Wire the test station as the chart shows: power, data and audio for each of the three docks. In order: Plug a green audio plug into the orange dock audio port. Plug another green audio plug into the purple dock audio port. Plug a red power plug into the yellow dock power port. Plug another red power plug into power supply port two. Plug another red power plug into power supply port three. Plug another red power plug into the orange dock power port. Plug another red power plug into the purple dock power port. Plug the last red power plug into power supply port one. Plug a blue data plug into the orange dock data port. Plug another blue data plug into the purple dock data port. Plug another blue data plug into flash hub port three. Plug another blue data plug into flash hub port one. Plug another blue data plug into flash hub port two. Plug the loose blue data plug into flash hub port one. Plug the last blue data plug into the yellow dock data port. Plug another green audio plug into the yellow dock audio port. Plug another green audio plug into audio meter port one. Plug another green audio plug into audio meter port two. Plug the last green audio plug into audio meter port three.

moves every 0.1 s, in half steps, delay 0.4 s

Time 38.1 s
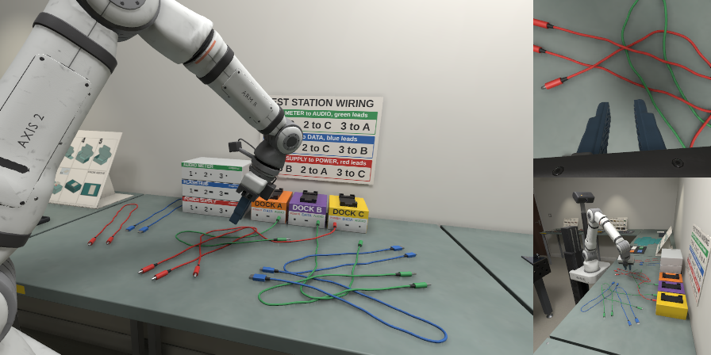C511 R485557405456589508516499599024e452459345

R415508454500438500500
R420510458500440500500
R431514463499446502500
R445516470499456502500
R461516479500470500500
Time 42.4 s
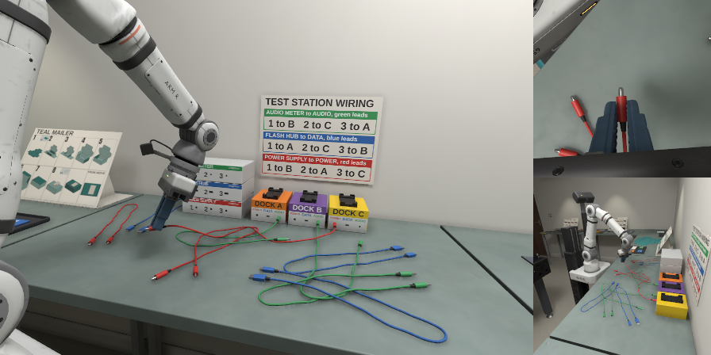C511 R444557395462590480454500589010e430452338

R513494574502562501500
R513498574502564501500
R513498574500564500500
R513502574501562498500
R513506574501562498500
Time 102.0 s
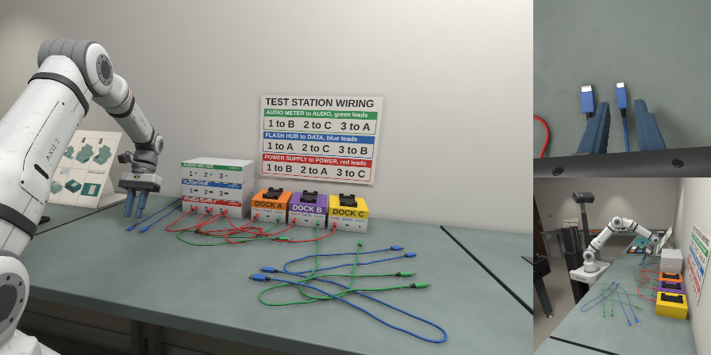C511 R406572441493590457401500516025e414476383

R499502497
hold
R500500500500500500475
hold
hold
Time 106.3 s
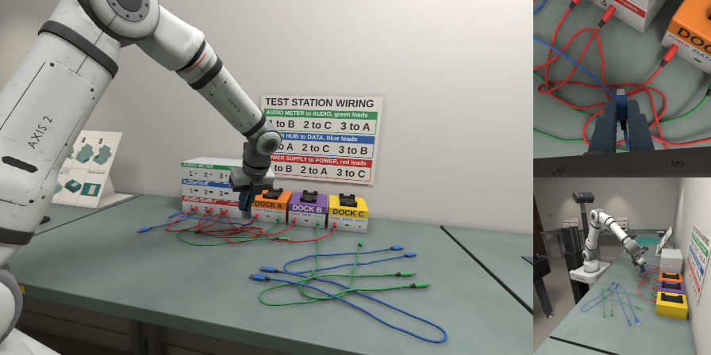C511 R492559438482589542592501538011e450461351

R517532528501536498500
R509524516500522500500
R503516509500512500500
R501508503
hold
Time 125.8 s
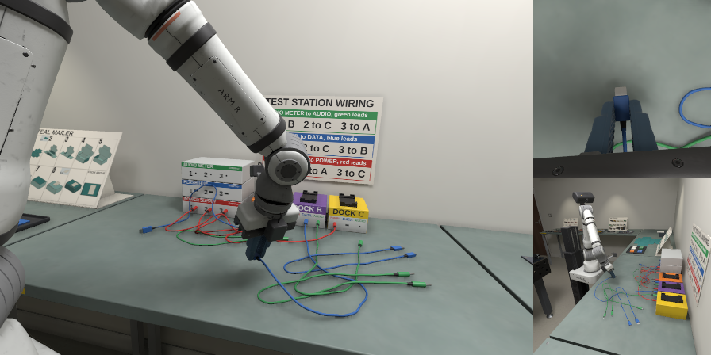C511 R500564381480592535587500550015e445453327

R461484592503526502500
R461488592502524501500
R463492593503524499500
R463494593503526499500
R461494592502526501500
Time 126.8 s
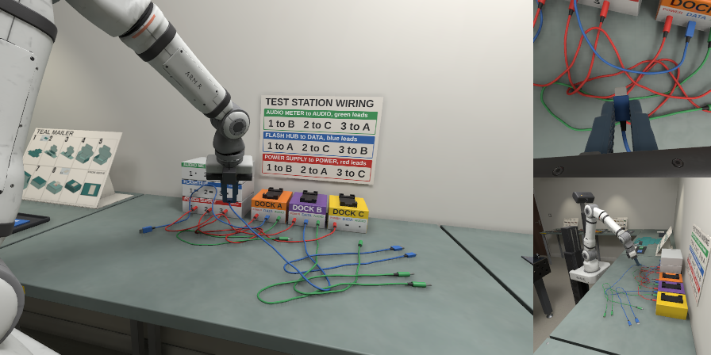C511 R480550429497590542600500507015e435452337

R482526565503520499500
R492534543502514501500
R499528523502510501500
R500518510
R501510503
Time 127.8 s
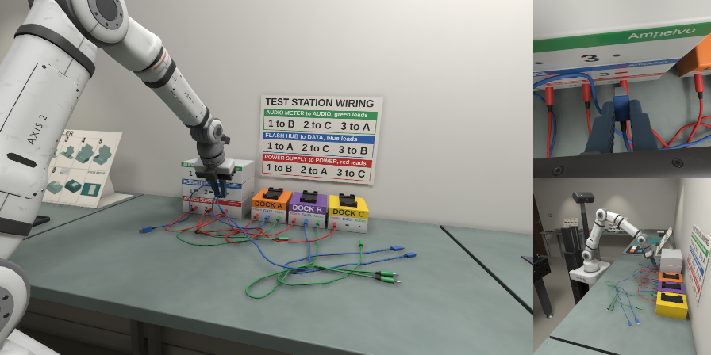C511 R469557461510589544597500477015e434460358

R503498507
R504500508
R504498508
R503498509
R503500509
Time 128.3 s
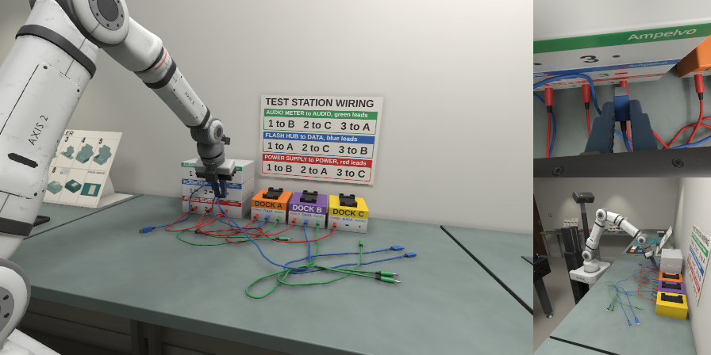C511 R470556461510589544597500477015e435460358

R502500508
R502498508
R502498508
R503500509
R502498511
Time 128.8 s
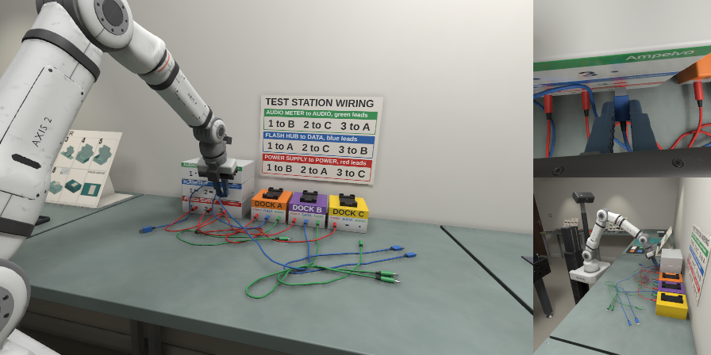C511 R471556463510589544597500477015e435461360

R504498512
R504498515
R503498517
R504498519
R505498521
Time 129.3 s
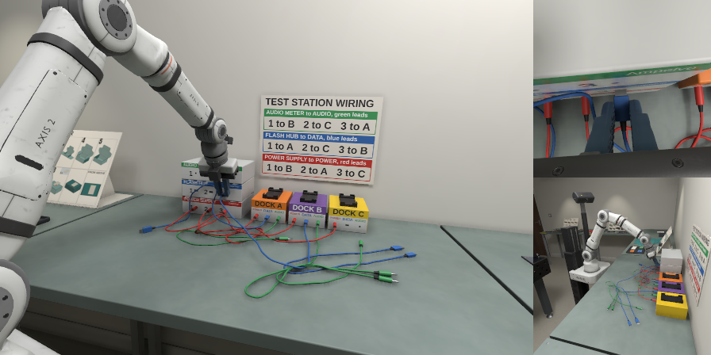C511 R471557465510590543597500477015e436462361

hold
hold
R502498511
R501498506
R501498503
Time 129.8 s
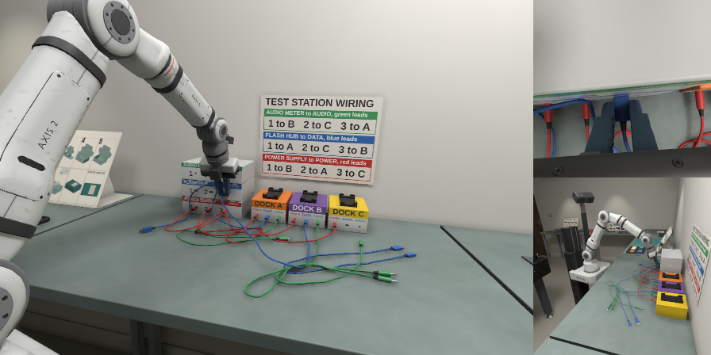C511 R471557466510590542597500477015e436463363

R501498498
R499498497
hold
hold
R499498497500500500511
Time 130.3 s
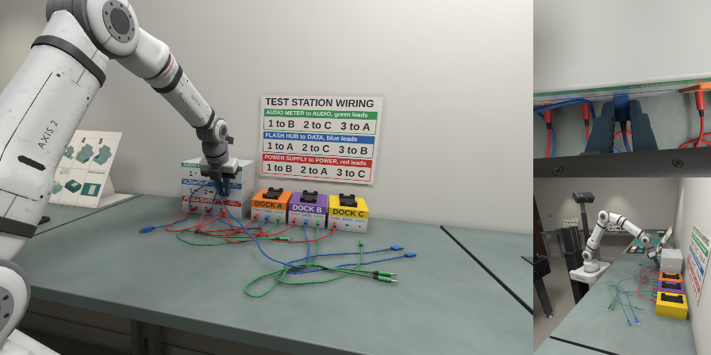C511 R471557466510590543597500477015e436463363

hold
hold
hold
R500498500
R499492497
R497484491500498500500
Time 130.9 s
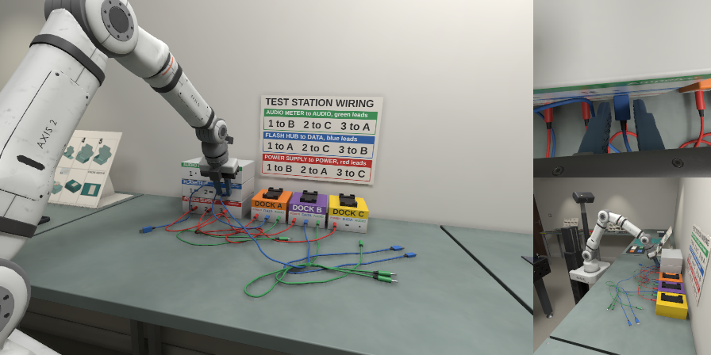C511 R471556466510589544597501477026e436462362

R493476486500496500500
R488470482500486500503
R481470478500472500500
R472474474500460500500
R465482474500450500500
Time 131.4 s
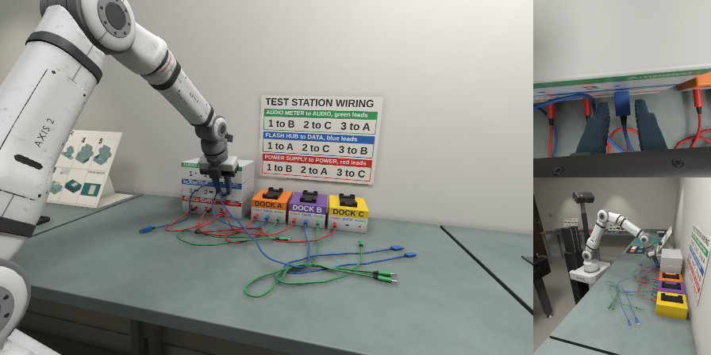C511 R471554465510589544598500478026e436462361

R459490475499442502500
R456498475499438502500
R455500477502438501500
R455500477502440501500
R455500477500440500500
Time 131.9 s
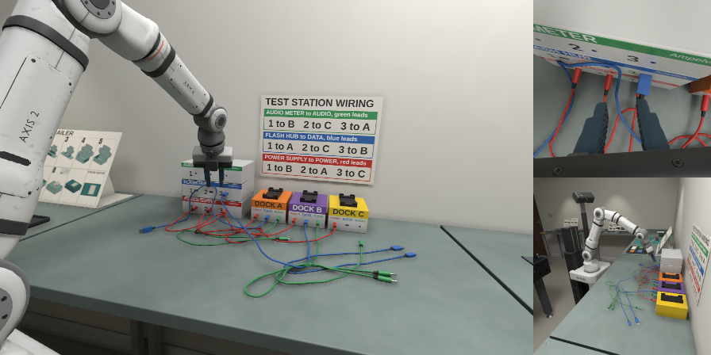C511 R464548458495589545599500512029e434458353

R455502477500438500500
R455504477499438502500
R457504478499440502500
R457504478502440501500
R455504477502440501500
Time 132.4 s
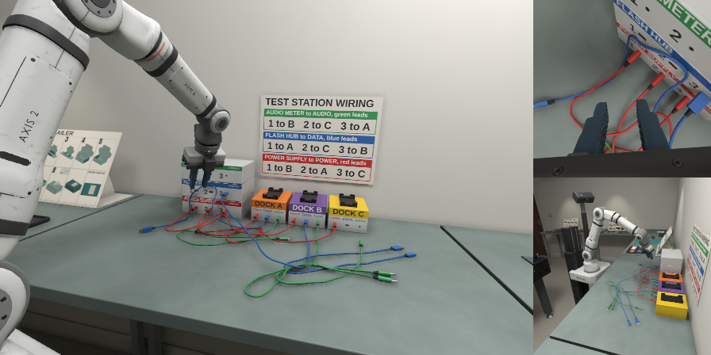C511 R451548452471589534577500564029e435458353

R456508475500440500500
R458512476500440500500
R460514477499440502500
R461516479499440502500
R461520479500440500500
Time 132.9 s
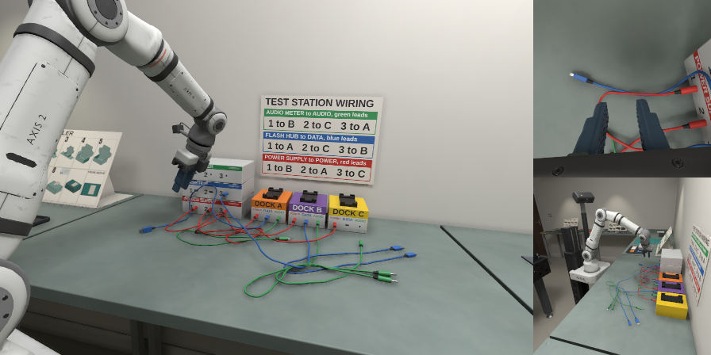C511 R439549446457589513529500596029e435459357

R464524478500440500500
R469526479500440500500
R472530484500442500500
R477528487499448502500
R485526490499458502500
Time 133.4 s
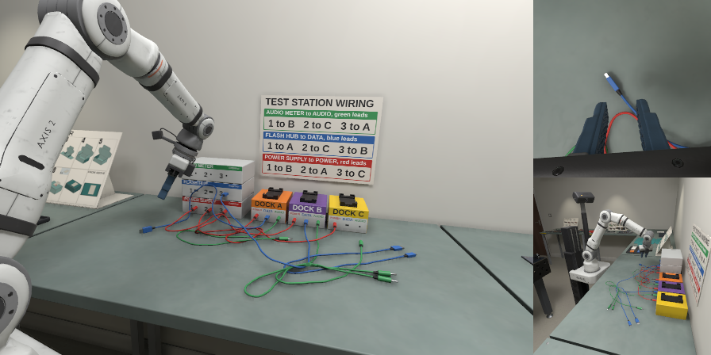C511 R428554440457589487472500596029e432463364

R492520494500472500500
R497512498500484500500
R498506499500492500500
R501504498
hold
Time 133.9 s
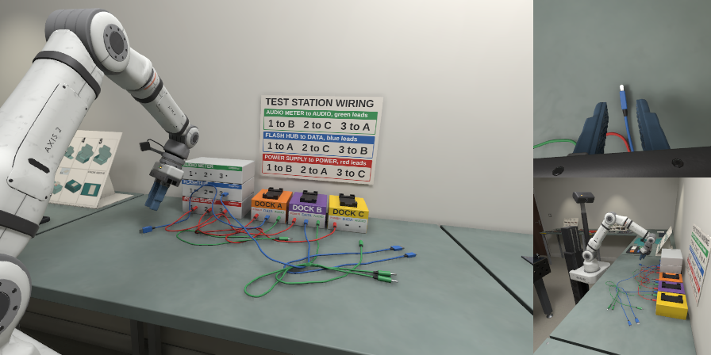C511 R422562436467589468431500573029e428467372

hold
hold
R502508504500502500492
R503518507499502502500
R503536507498502503500
R499548504498504503500
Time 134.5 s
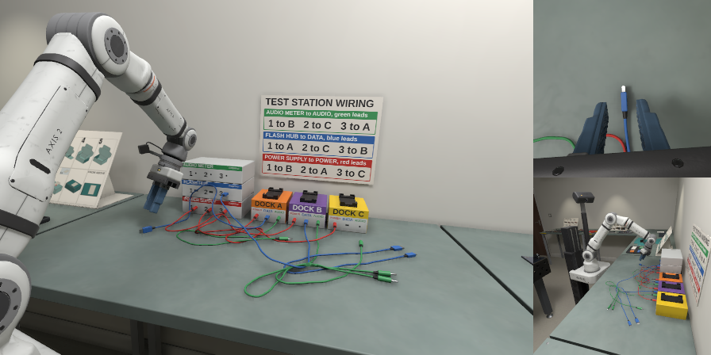C511 R422563436469589467427500569029e427468373

R495548497
R490540490499502502500
R490526490
R493516493
hold
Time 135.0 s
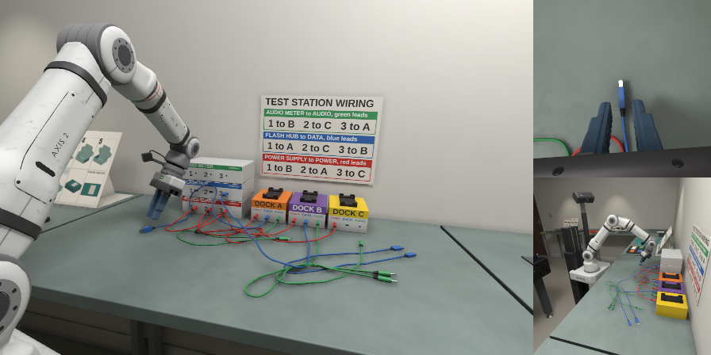C511 R423570437467588466429500570021e428472377

hold
R500500500500500500479
hold
hold
hold
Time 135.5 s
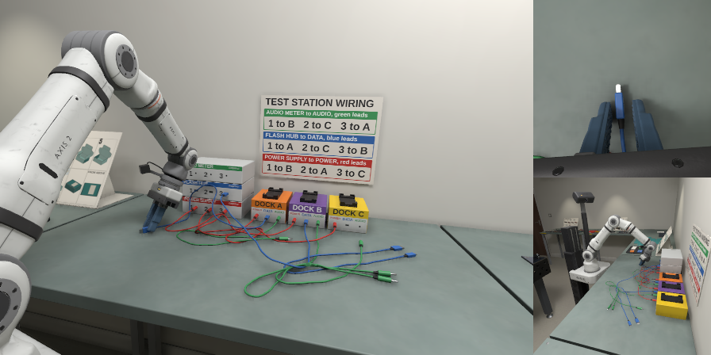C511 R420577435466588466429500571021e428473379

hold
hold
hold
hold
R495496497
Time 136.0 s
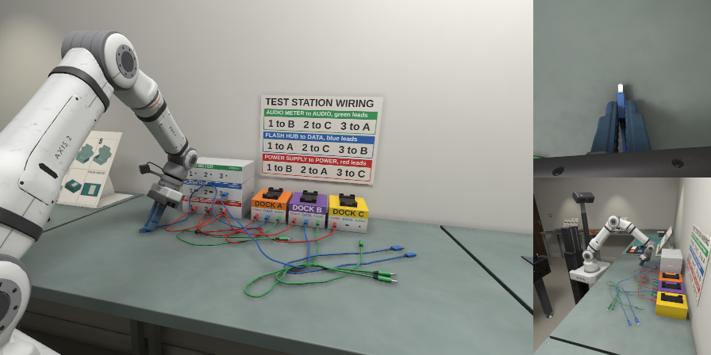C511 R420577435466588466429500571007e428473379

R491494492500502500500
R484490482500506500500
R475484476500512500500
R470478473500528500500
R468472469500546500500
R468466469500562500500
R470464473502572501500
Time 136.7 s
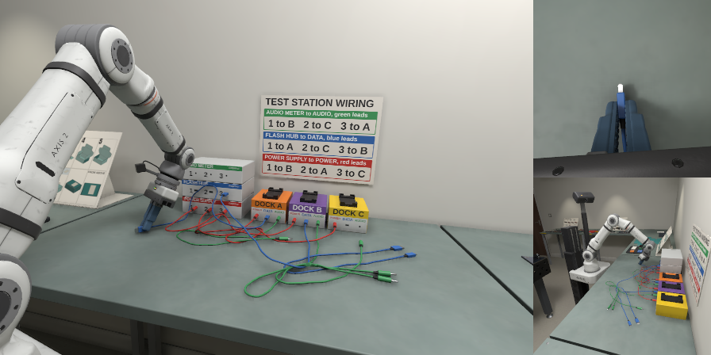C511 R418576433465587467432500573007e427471377

R472460476502576501500
R476456479502574501500
R478454483503570499500
R481454485503566499500
R486450485503562499500
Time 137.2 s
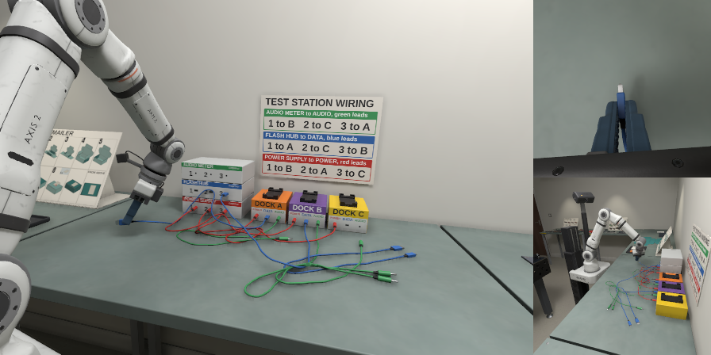C511 R409567425453588490478499598007e425460360

R487448487504560498500
R490448490505558496500
R493448493505554496500
R498448496506552495500
R500448500507550493500
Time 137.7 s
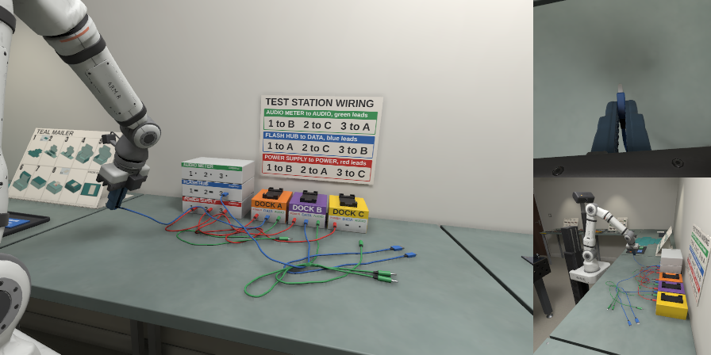C511 R404554421457587523541496591007e421450333

R504448505506546492500
R513450513507544490500
R524464526506544487500
R532476534506540487500
R537490542507538486500
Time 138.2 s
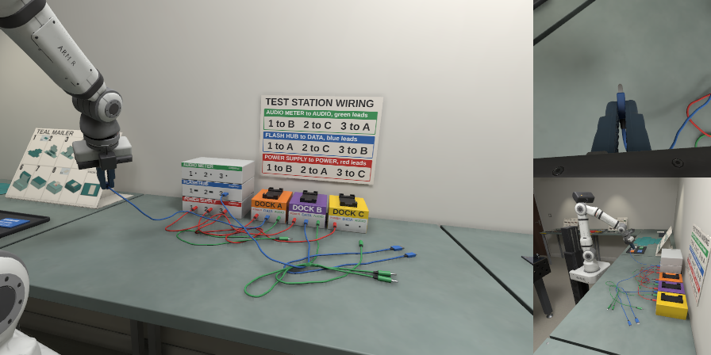C511 R403539419479587545579488560007e418448310

R540496541507536483500
R540500541505532482500
R540502541503530481500
R540502541503528478500
R538502540502524475500
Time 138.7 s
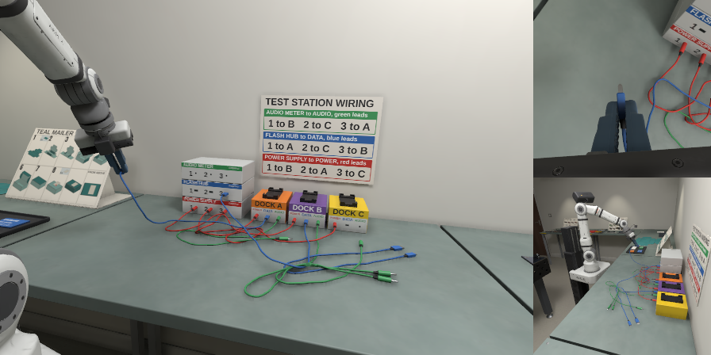C511 R410532428508584553593475526007e419448309

R538502540501522474500
R538504540502520472500
R538506540500518471500
R536508539499516470500
R536512539498514467500
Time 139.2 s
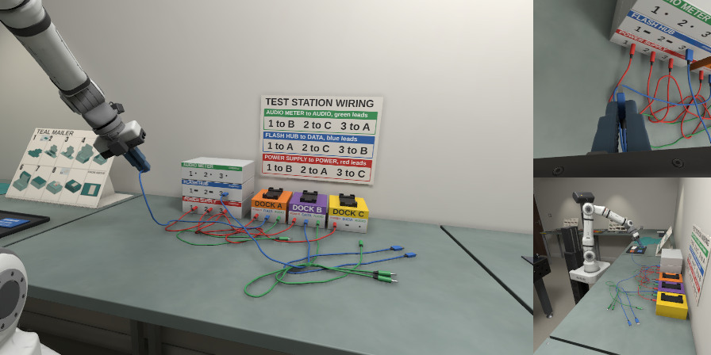C511 R421533439538578550590456502007e416448324

R535514538496512466500
R535518538495510465500
R533522537494508462500
R530528535494506462500
R528532534494506459500
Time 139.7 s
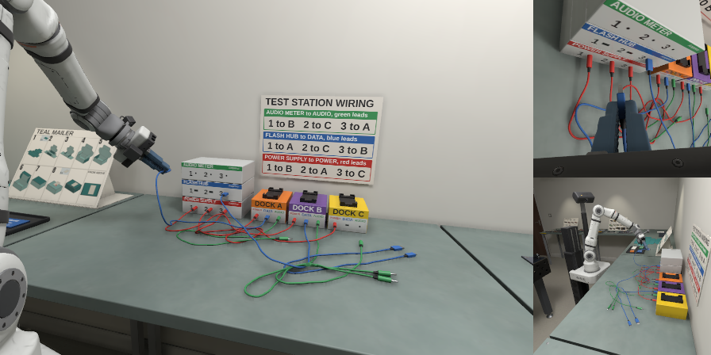C511 R431535450565564541573433489007e411453343

R526536530492504458500
R521540529490502457500
R516540526490502454500
R514540522492502456500
R508534517491500463500
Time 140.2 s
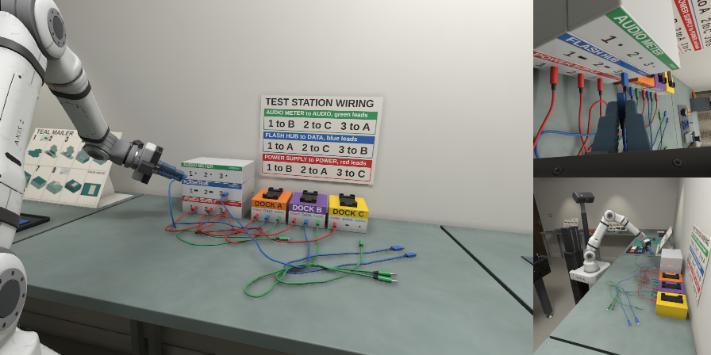C511 R440543459586539532544411490007e406463365

R505526511493500471500
R503518507496500481500
R502512504498500489500
R502506501
R500500500498500499500
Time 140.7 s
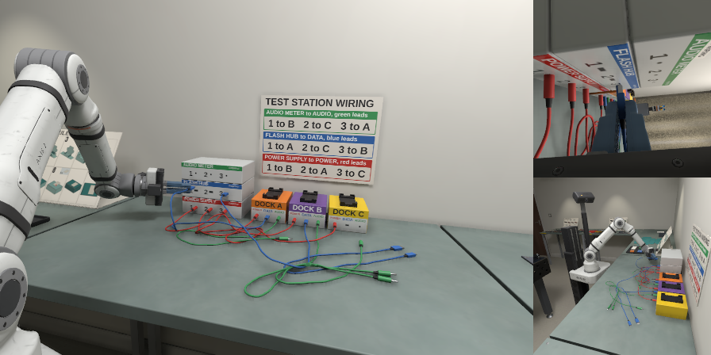C511 R443553465596507529508400498007e401480385

hold
hold
R500500500
R501502503
R500502507
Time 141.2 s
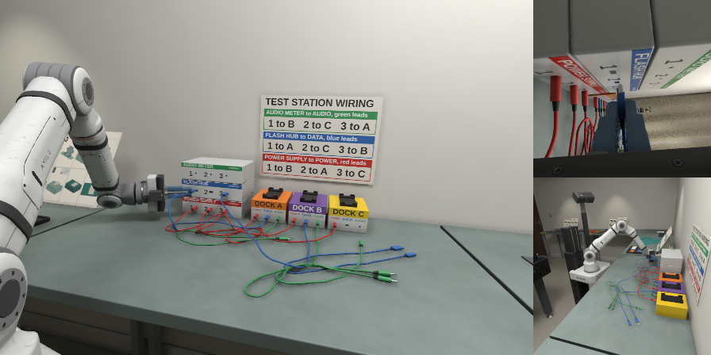C511 R444556466596500528500400500007e400485389

R502502508
R502502508
R502502508
R502502508
R502502508
R500500507
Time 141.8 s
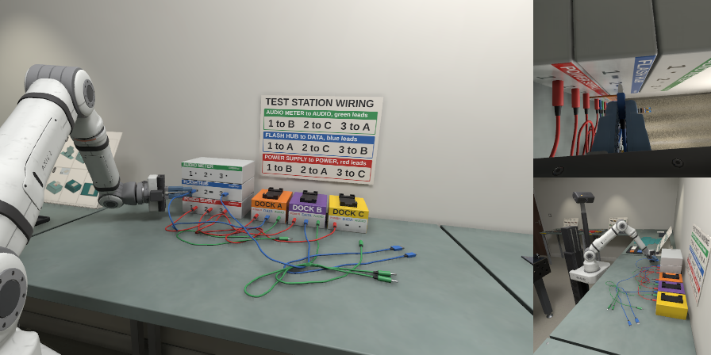C511 R444556468596500528500400500007e400486390

R500500507
R500500510
R503500514
R503500517
R505500521
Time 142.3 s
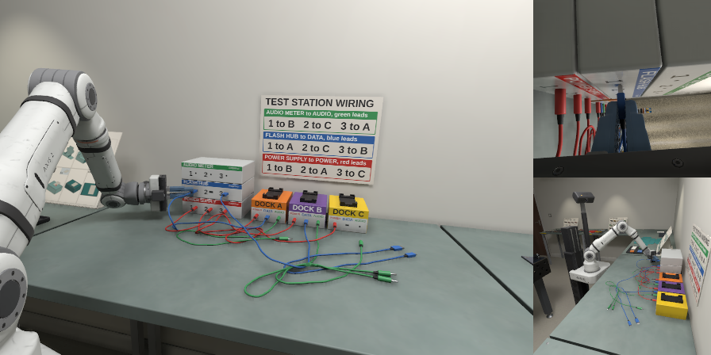C511 R444557470596500528500400500007e401488391

R505500525
R507500529
R501504506500500500500
R502504504500498500500
hold
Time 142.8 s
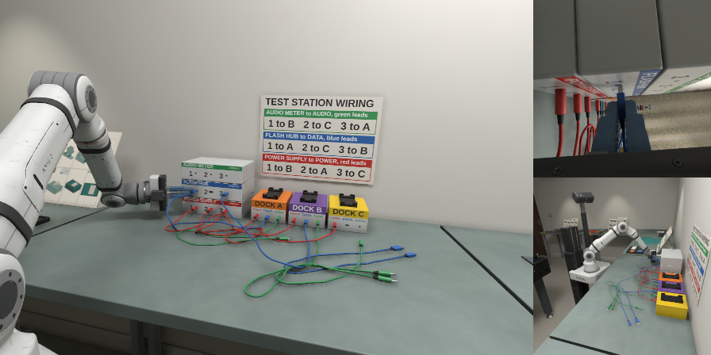C511 R444557470597500526500400501007e400489392

hold
hold
hold
R501500498
R500500493
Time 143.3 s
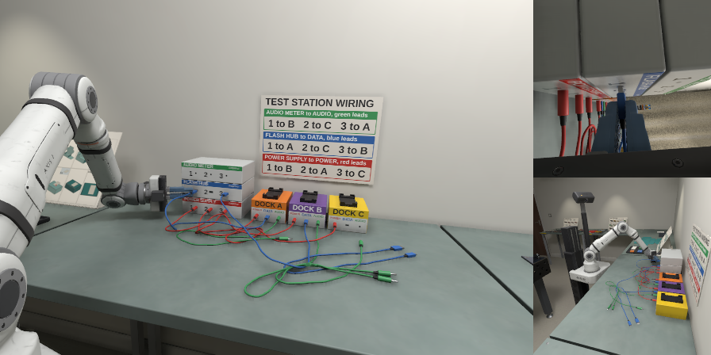C511 R444557470597500526500400501007e400489392

R496500488
R495498489
R496498495
R499500497
hold
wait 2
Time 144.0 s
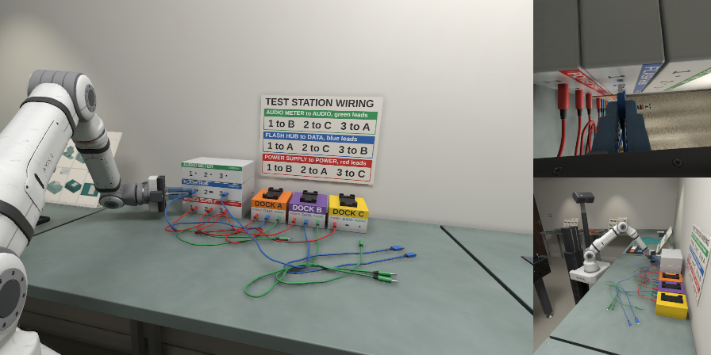C511 R443557468597500526500400501007e400488391

R502500501
R504498505503498499500
R504498508503496499500
R503498507
R503498507502498501500
R503498507
R502498508
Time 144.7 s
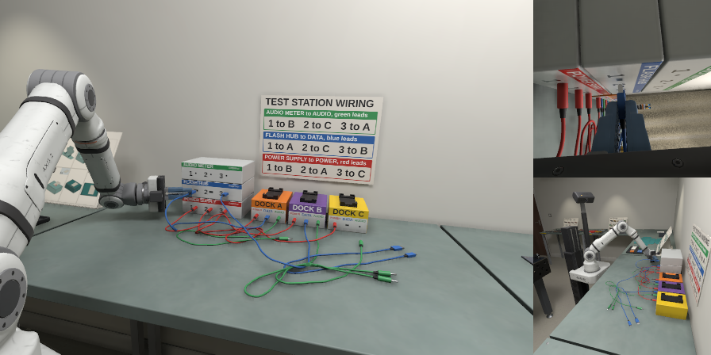C511 R443557469597500526500400500007e400488391

R504498512
R504498515
R506498519
R507498522
R507496522
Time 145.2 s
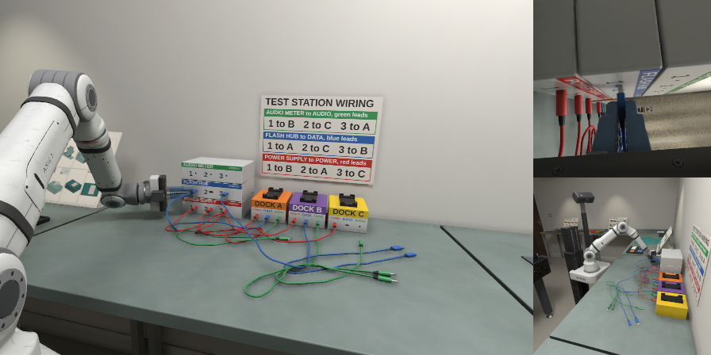C511 R444557470596500527500400499007e401488392

R508496517
R508496517
R508496520
hold
R508496517
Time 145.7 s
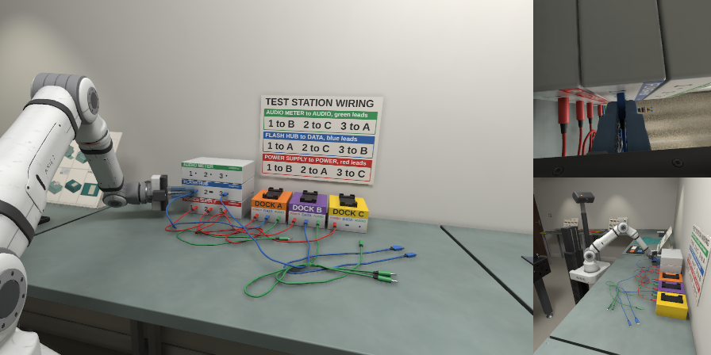C511 R444557472596501527501400500007e401490393

R502504504500500500500
hold
hold
R502502504
hold
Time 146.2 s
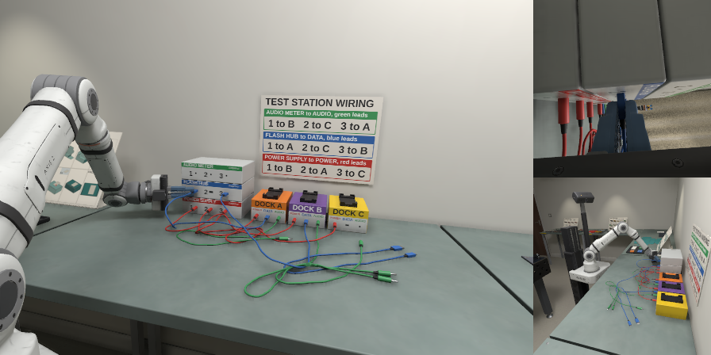C511 R444557472597501526501400500007e401490393

hold
R500500500500500500500
hold
hold
hold
R500500500500500500511
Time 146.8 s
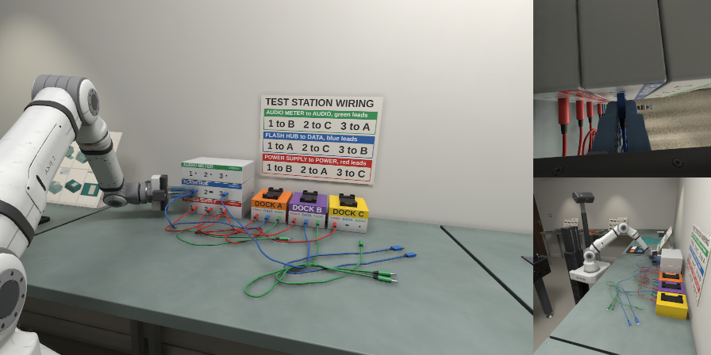C511 R444557472597500525500400499007e401490393

hold
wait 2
R500500500
hold
R497498501
R489496498499500502500
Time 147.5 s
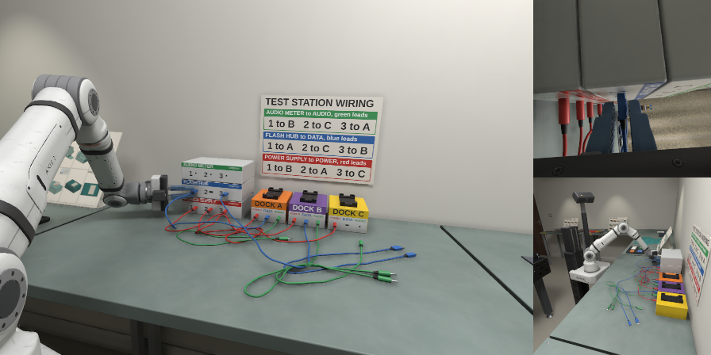C511 R444557472597500526500400499018e401490393

R488486489
R501466477499500504500
R525450466502500511511
R557444462505500521500
R582440461510504531500
R596448466512504539500
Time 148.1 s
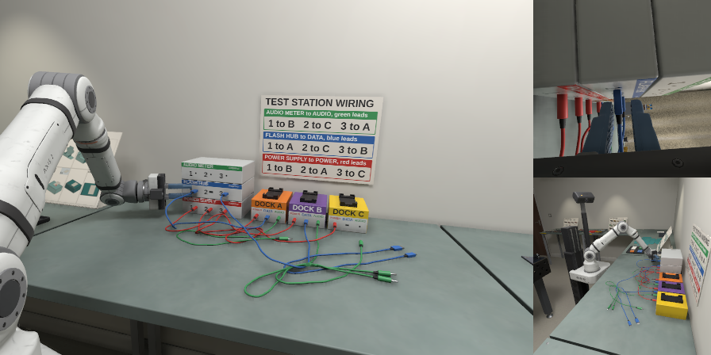C511 R442556471597501526501400500018e400489392

R597464467511504544500
R593472469512506547500
R593476469512508547500
R593478469511508544500
R593482469512510542500
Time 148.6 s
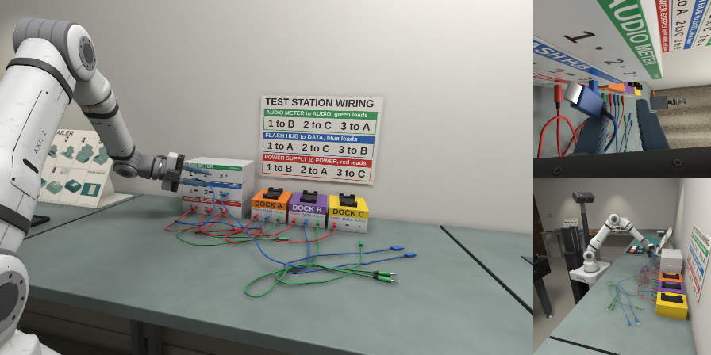C511 R461543461593526525529404494029e411470376

R596484469514510541500
R596488469513510538500
R596492469512512535500
R595496470512514532500
R597498471512514532500
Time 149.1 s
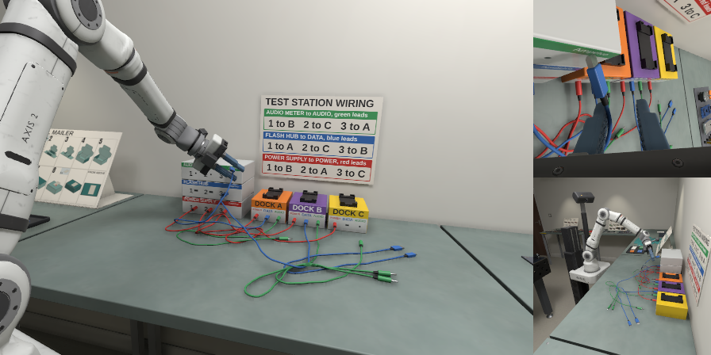C511 R487537453577560524564426480029e425459359

R598500470513516531500
R596504469513516528500
R595508470512518525500
R595510470513520523500
R597514471513520521500
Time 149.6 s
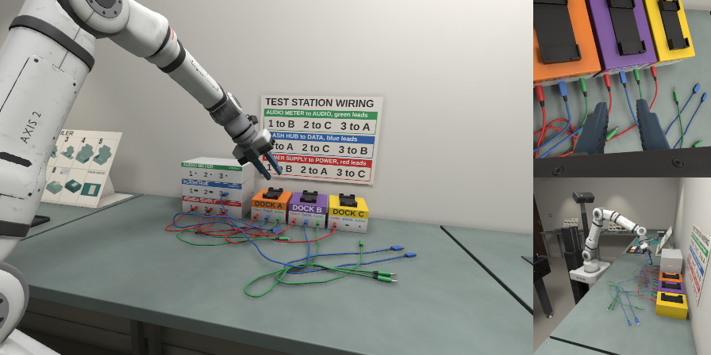C511 R514535444557578524580453464029e437458352

R596516469512520518500
R595520470513522516500
R595524470512524515500
R595530470511524512500
R592534471510524510500
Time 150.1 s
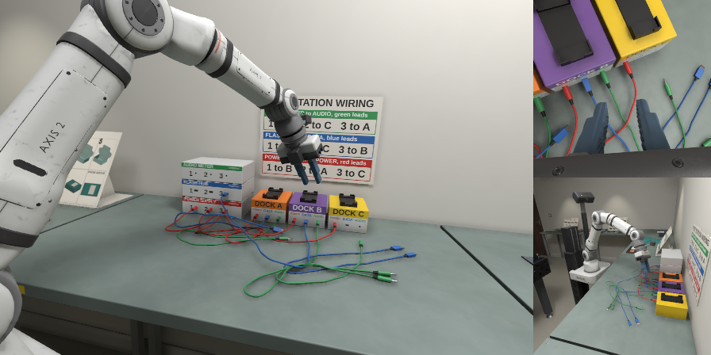C511 R541538436543587525580477445029e453463354

R590536471509526508500
R590542471508526506500
R587546472507528504500
R580548475505528503500
R570546480504526501500
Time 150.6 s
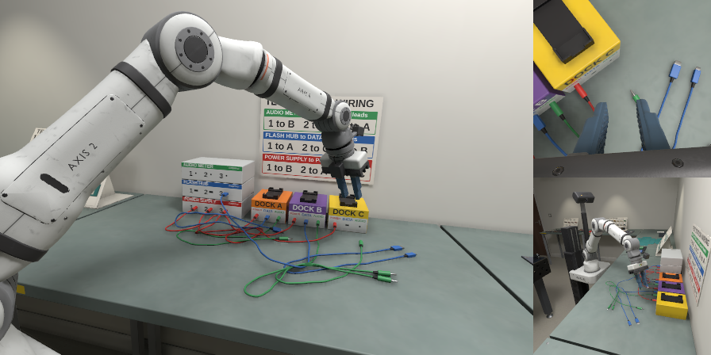C511 R567546428537589526567493427029e471474356

R556542482503522499500
R538534487500518500500
R520526492500512500500
R508516496
R502506497
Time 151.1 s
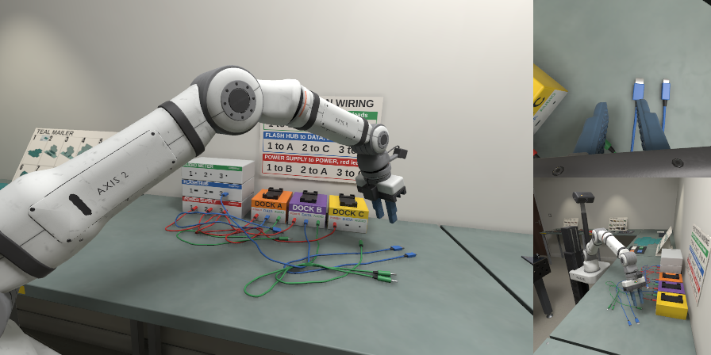C511 R588559421539589521547500412029e486490358

hold
hold
R500498500
R500500500500502500500
R497510498501504498500
